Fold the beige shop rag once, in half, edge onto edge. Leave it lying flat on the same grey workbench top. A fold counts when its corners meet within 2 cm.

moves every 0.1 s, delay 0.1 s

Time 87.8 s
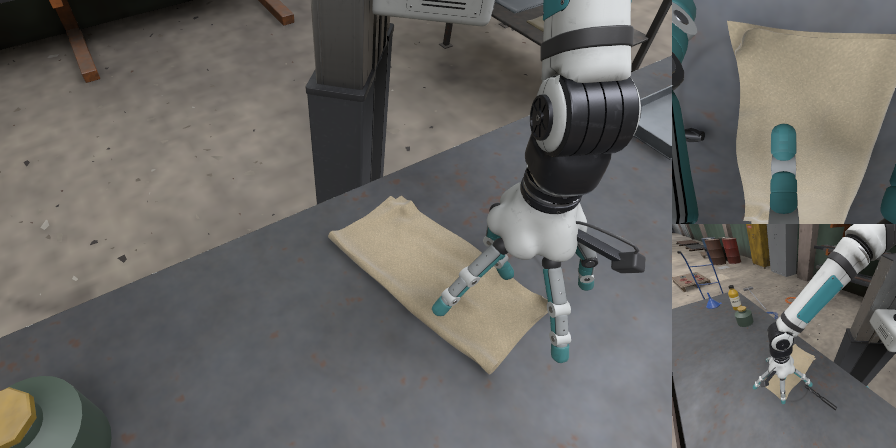C550 R554630336501600500401501514127t500411647i611464630m569595630r495506646l389464630e548497410

R502498501
R515491499500500501500
R525485498
R520489499
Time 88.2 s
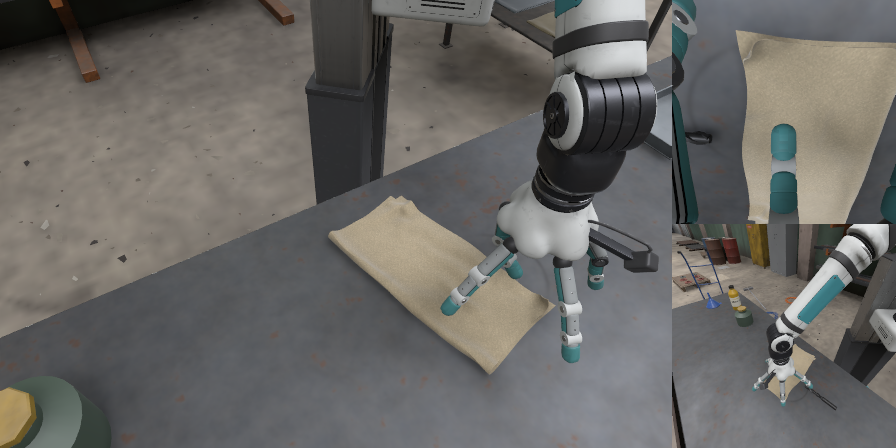C550 R558628335501600500401501514127t500411647i611464630m569595630r495506646l389464630e550497410

R507496500
hold
R499499501500500500500
hold
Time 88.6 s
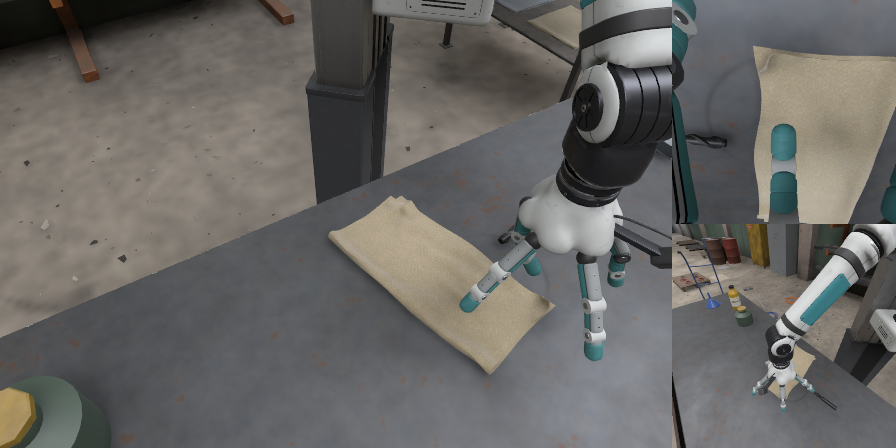C550 R561626335500600500401500514127t500411647i611464630m569595630r495506646l389464630e552496411

Rt500506500
Rt500520504
Rt500533506
Rt500533503
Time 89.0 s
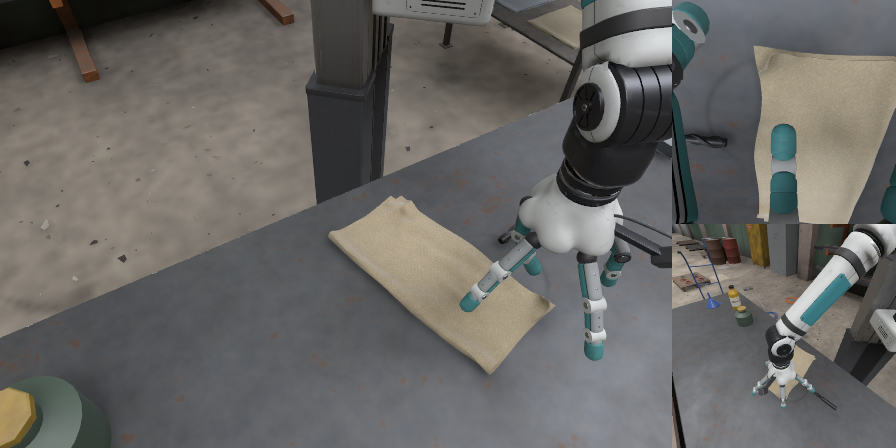C550 R561626335500600500401500514118t500425650i611464630m569595630r495506646l389464630e552496411

Rt500530499
Rt500521496
Rt500515495
hold
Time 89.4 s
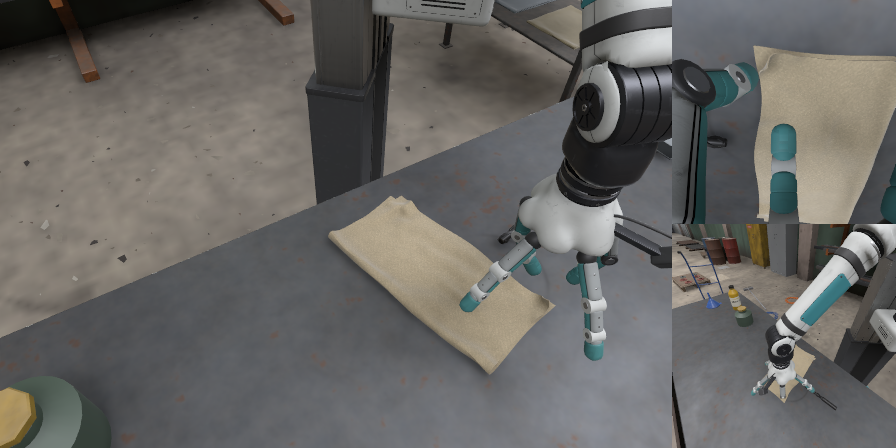C550 R561626335500600500401500514093t500462649i611464630m569595630r495506646l389464630e552496411

Rt500504498
hold
hold
R488515500500492500500
R479531499500486500500
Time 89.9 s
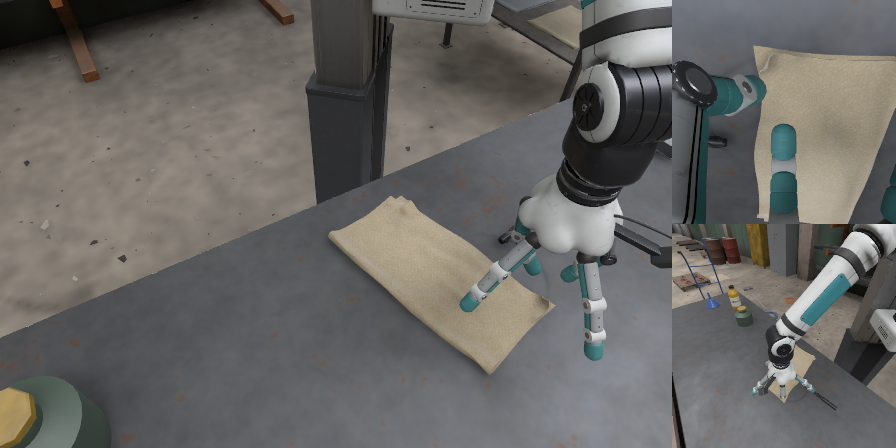C550 R561627335500600500401500513089t500467647i611464630m569595630r495506646l389464630e552496411

R483535499500490500500
R494528501500496500500
R500515502
R501504501
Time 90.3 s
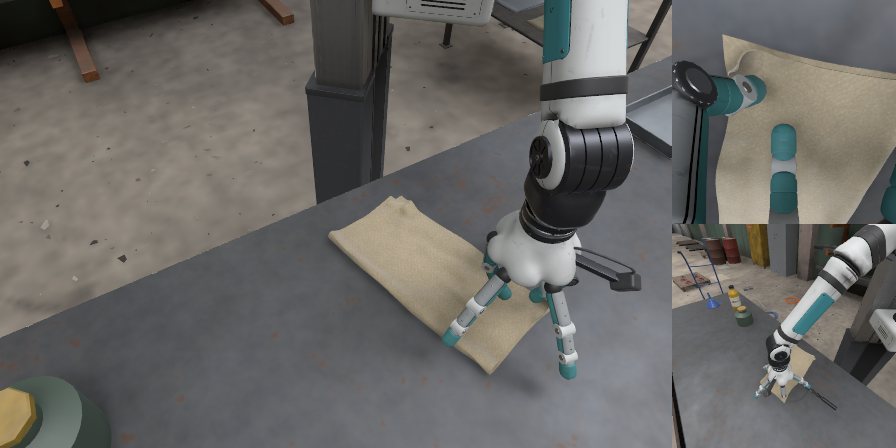C550 R555641335500600501400500500089t500467647i611464630m569595630r495506646l389464630e550503404

hold
hold
R504499501
R508499501
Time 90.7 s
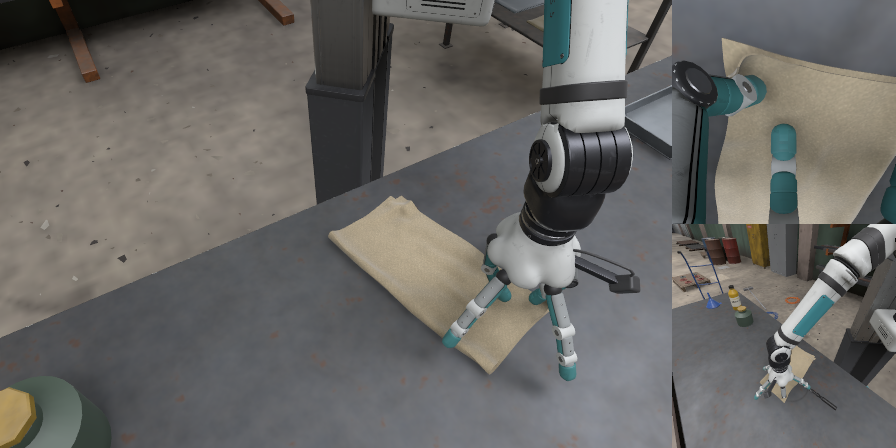C550 R556641334500600500400500500089t500467647i611464630m569595630r495506646l389464630e550504404

R510500502
R510501502
R509503501499500500500
R507504501
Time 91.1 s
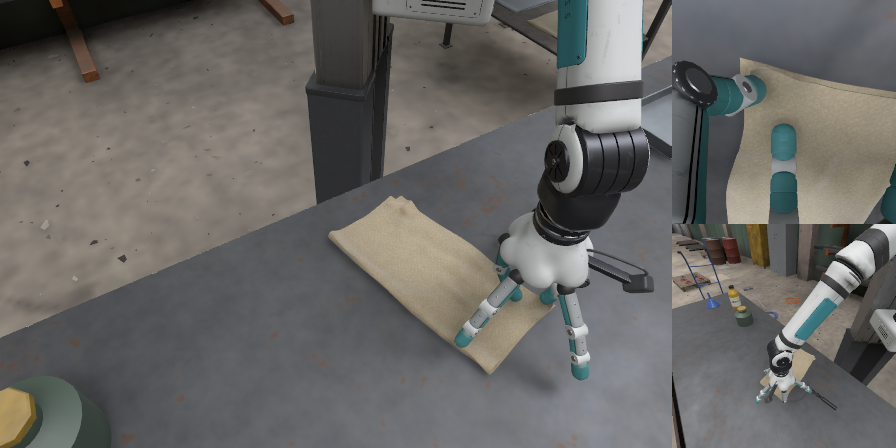C550 R560642335500600500400500500089t500467647i611464630m569595630r495506646l389464630e552504404

R504502501
R501500501
hold
hold
hold
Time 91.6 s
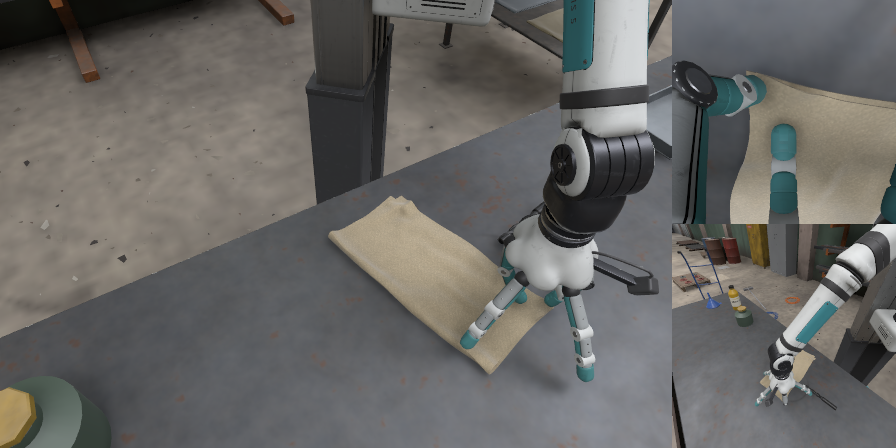C550 R561643335500600500400500500089t500467647i611464630m569595630r495506646l389464630e553505403

R500501501
R500502501
R500502501
R500501501
hold
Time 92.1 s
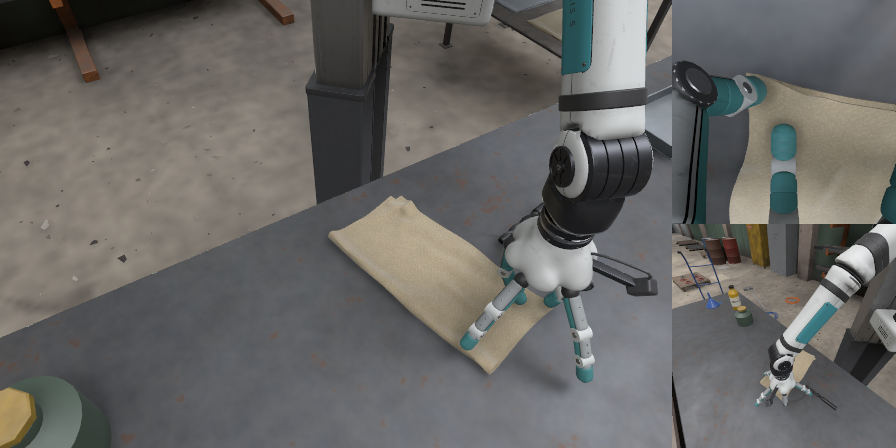C550 R561644335500600500400500500089t500468646i611464630m569595630r495506646l389464630e553505403

hold
R500502501
hold
R499501501
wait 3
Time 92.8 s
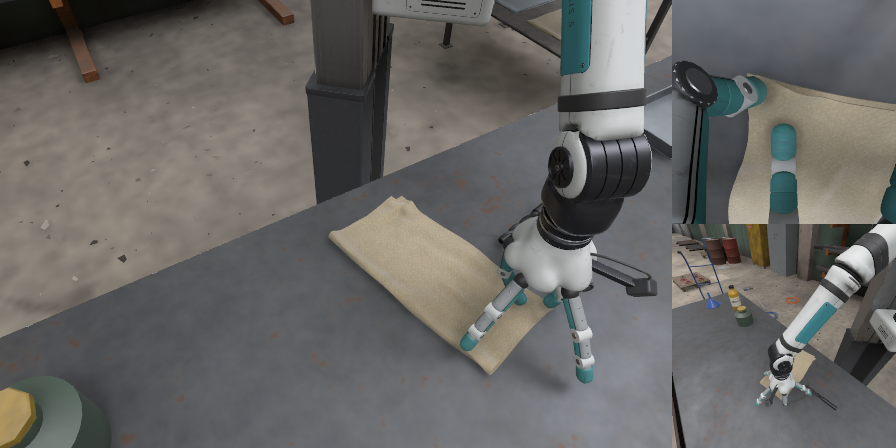C550 R561644335500600500400500500088t500468646i611464630m569595630r495506646l389464630e553506403

Rt500511503
hold
R500502502t500514500
Rt500509499
hold
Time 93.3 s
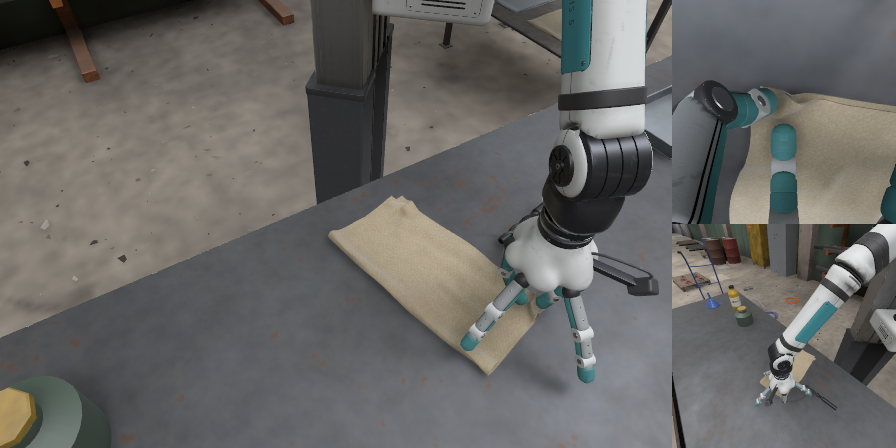C550 R562643334501600499400501500080t500481648i611464630m569595630r495506646l389464630e553505403

Rt500501500
hold
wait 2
Rt500488499
hold
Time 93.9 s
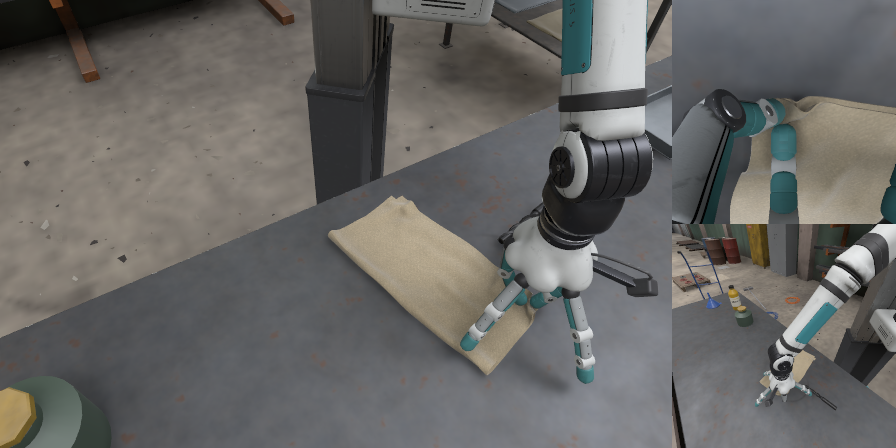C550 R562644334500600499400500500076t500487646i611464630m569595630r495506646l389464630e553506403

Rt500485501
Rt500486502
hold
hold
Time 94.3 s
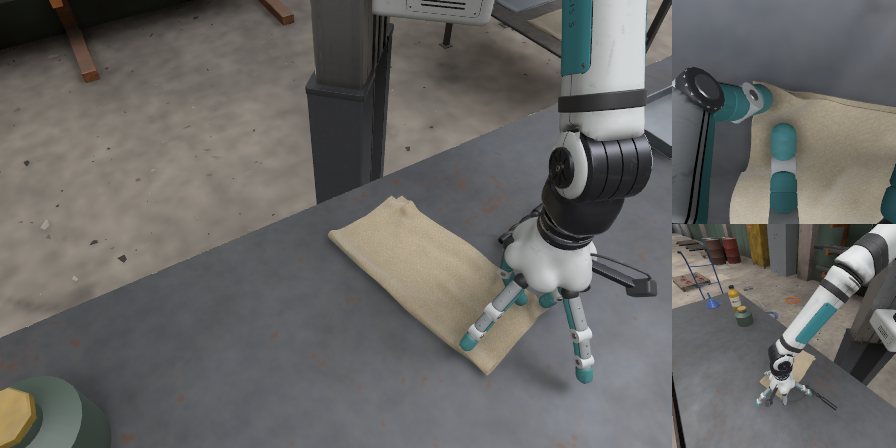C550 R561644335500600499400500500085t500472646i611464630m569595630r496505646l389464630e553506403

hold
hold
hold
R500494501
R500487502
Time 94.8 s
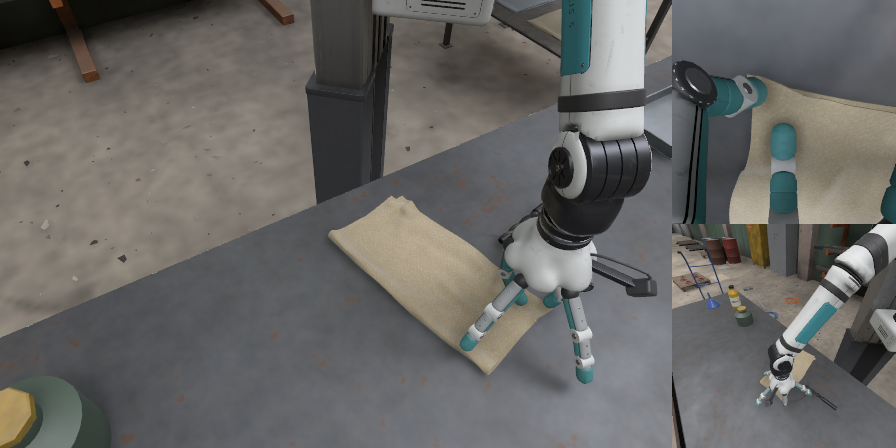C550 R561643335500600500400500500089t500467646i611464630m569595630r496506646l389464630e553505403

R500479501
R500475502501500501500
R500482501
hold
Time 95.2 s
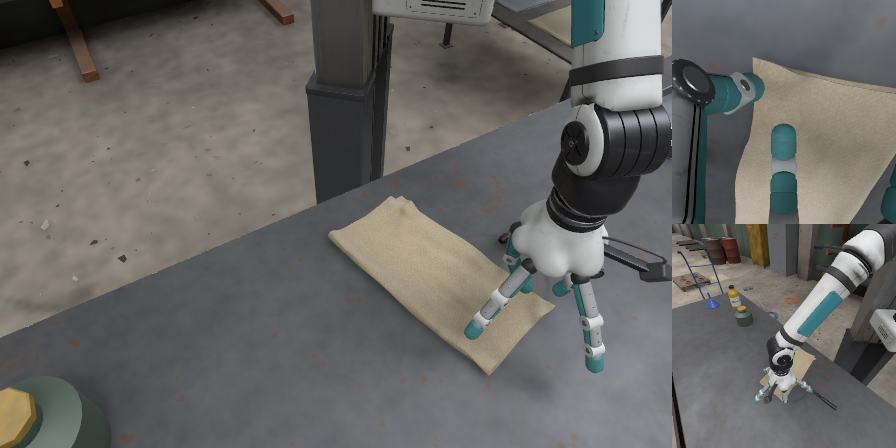C550 R562635335499600500400499500090t500465647i611464630m569595630r495506646l389464630e553501406

hold
hold
R493497510
R485494519
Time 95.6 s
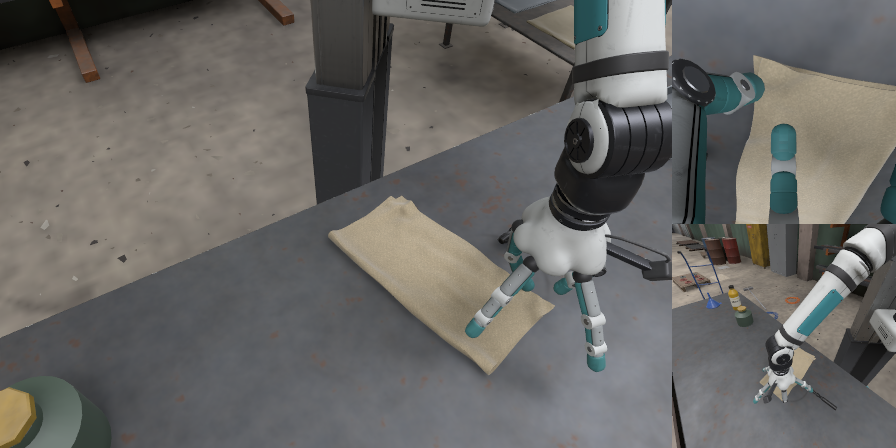C550 R561635335499600500400499500090t500465647i611464630m569595630r495506646l389464630e553501407

R479492527
R475491531
R471491533
R469491534
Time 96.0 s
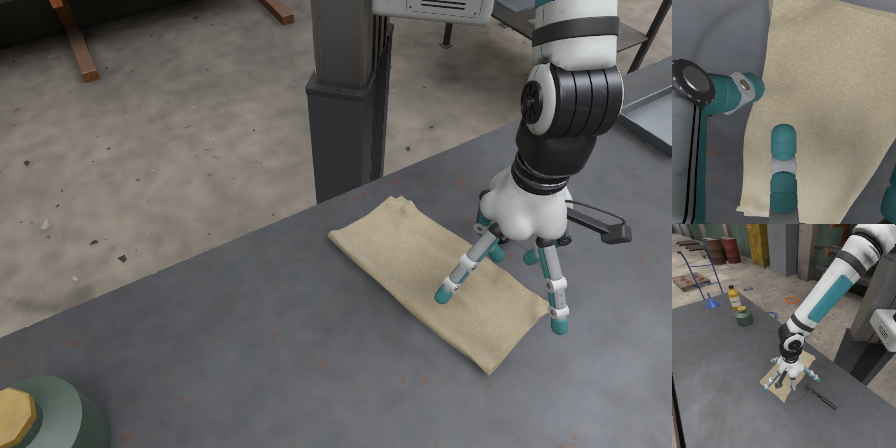C550 R552632346500600500400500500090t500465647i611464630m569595630r495506646l389464630e549494413

R467491535
R465491536500500500500
R463492537
R462493537
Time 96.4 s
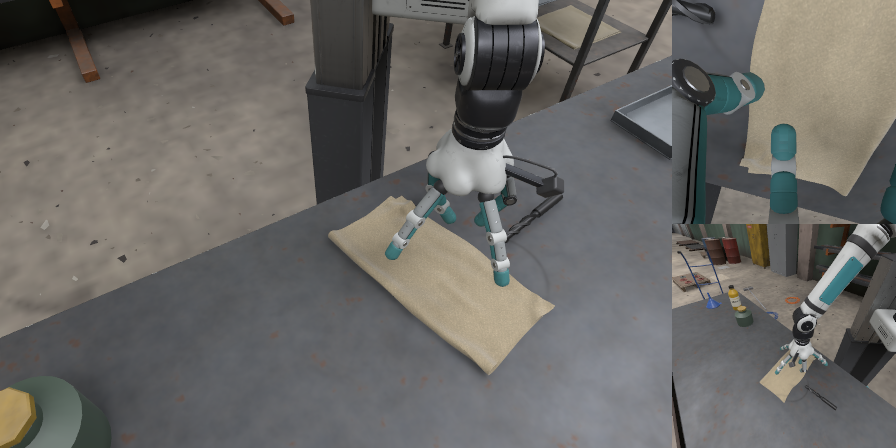C550 R537628361500600500400500500090t500465647i611464630m569595630r495506646l389464630e542485422

R462497535
R463501533
R468508530
R473515526
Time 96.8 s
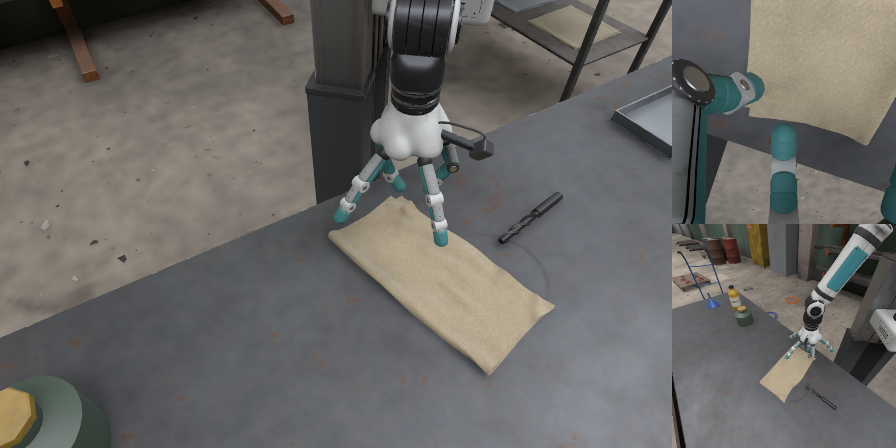C550 R520628376500600499400500500090t500465647i611464630m569595630r495506646l389464630e534481430

R481521519
R489523512500500500500
R495520507
R498514504
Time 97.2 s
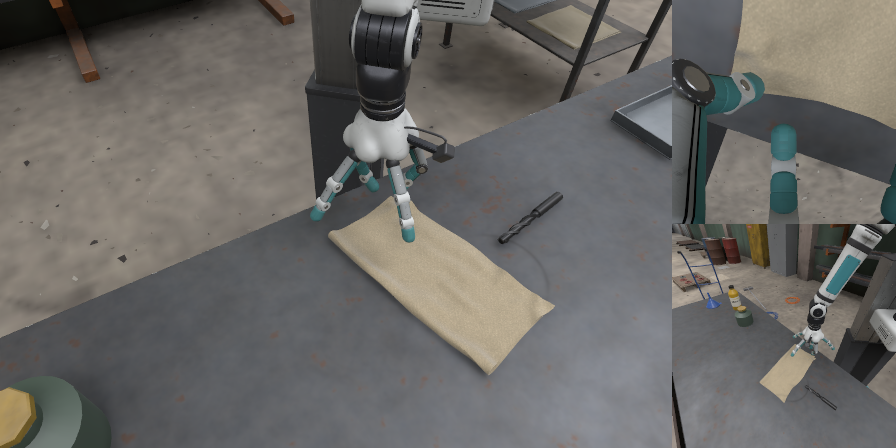C550 R513637383501600500400501500090t500465647i611464630m569595630r495506646l389464630e528483428

R500507503
hold
hold
hold
hold
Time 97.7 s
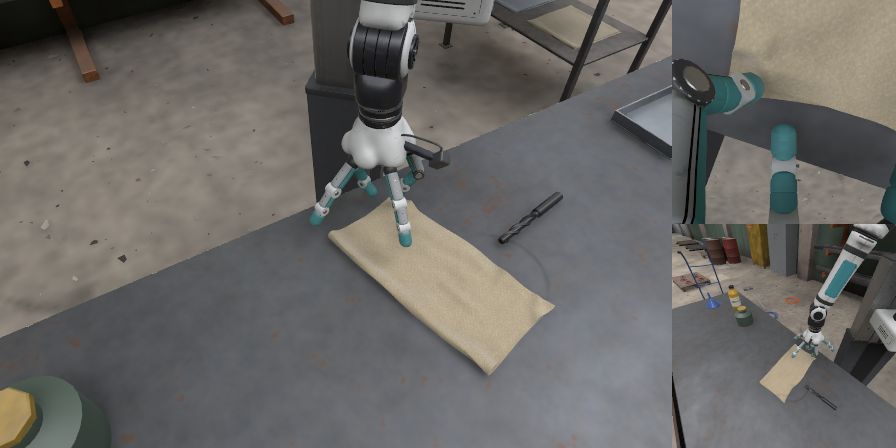C550 R513640384500600500400500500090t500465647i611464630m569595630r495506646l389464630e527485425

hold
R501500500
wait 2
R501499500
hold
R500500500
R500506500
R501511500
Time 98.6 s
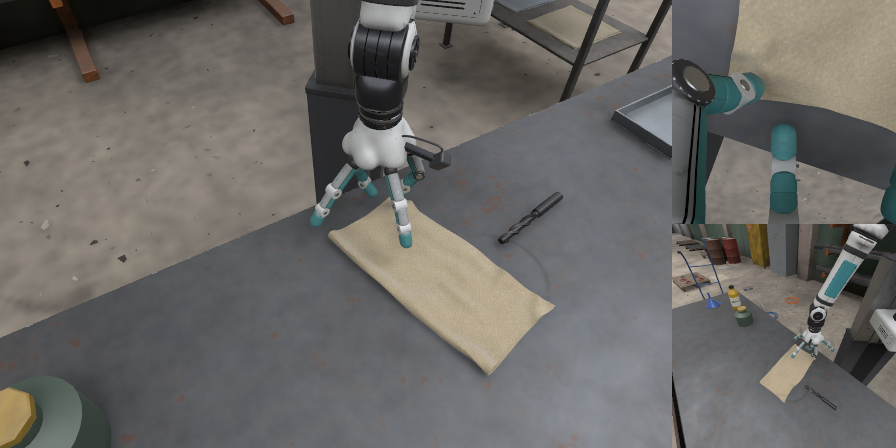C550 R513640383500600500400500500090t500465647i611464630m569595630r495506646l389464630e527485425

R501508500
hold
hold
hold
R498500503500500501500
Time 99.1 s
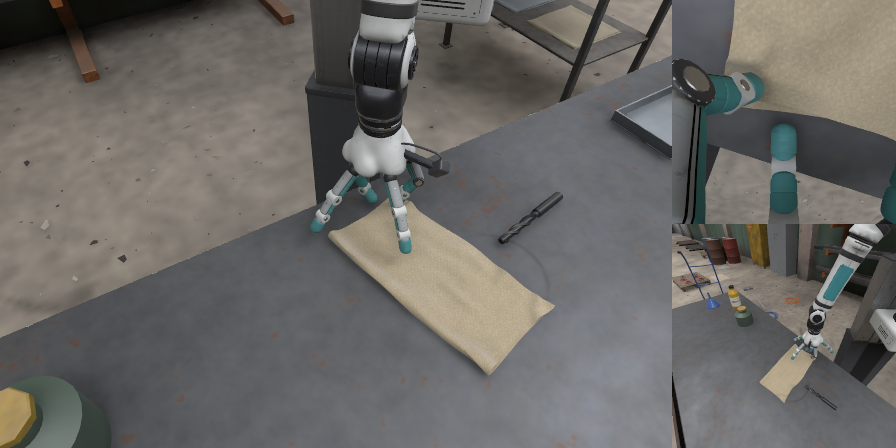C550 R513643383500600500400500500090t500465647i611464630m569595630r495506646l389464630e526487423

R496500505
R495500506
R494500506
hold
